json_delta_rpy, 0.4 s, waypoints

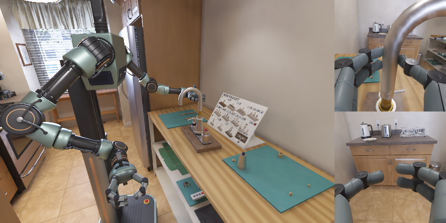R 212 -582 1100, 36 -93 -7, -93 -36 0, 16, tips 0 -17 130, 12 16 130, -12 16 130. L 593 106 1162, 11 -99 5, -99 -11 3, 20, tips 0 19 145, 12 -18 146, -12 -18 146. Base. Camera 305 -923 1498, 6 93 -37, 100 -8 -5

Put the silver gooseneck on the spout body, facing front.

{"right": {"position": {"x": -0.2, "y": -0.2, "z": -0.1}, "rotation": {"roll": 0.0, "pitch": -0.1, "yaw": 0.0}, "thumb": {"thumb_x": 0.0, "thumb_y": -0.6, "thumb_z": 0.6}, "index": {"index_x": 0.0, "index_y": 0.8, "index_z": 0.0}, "middle": {"middle_x": 0.0, "middle_y": 0.1, "middle_z": -0.1}}, "left": {"position": {"x": 0.2, "y": -0.5, "z": -9.7}, "rotation": {"roll": 0.0, "pitch": 0.3, "yaw": 0.0}, "grip": 0.04, "thumb": {"thumb_x": 0.0, "thumb_y": -26.5, "thumb_z": -12.8}, "index": {"index_x": 0.0, "index_y": 20.0, "index_z": -8.5}, "middle": {"middle_x": 0.0, "middle_y": 21.0, "middle_z": -9.0}}, "base": {"forward": 0.1, "left": 0.1, "turn_left": 0.0}}
